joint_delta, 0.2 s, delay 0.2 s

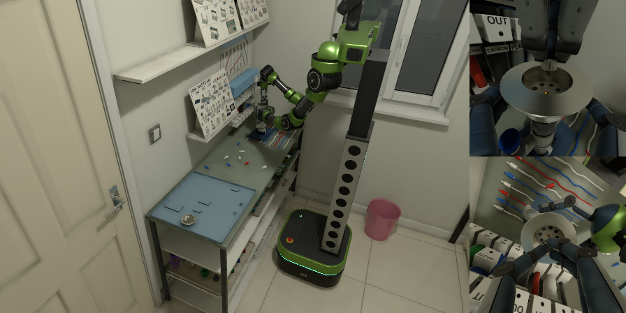R joints 6 20 103 -29 -94 -140, 590 -326 1069, -1 0 -100, -57 82 1, 1, tips 0 -10 145, 12 6 146, -12 9 147. L joints -38 27 52 84 -51 5, 585 -322 1000, 62 -74 -26, -76 -65 0, 97, tips 0 58 145, 12 -57 147, -12 -57 147. Torso joints 737. Base. Camera -169 1647 1980, 37 -74 -56, -89 -45 0

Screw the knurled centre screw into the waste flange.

R500500500500500500499t500507497i500495498m500492497 L501500500500499500489t500494500i500505500m500505500 B500500500
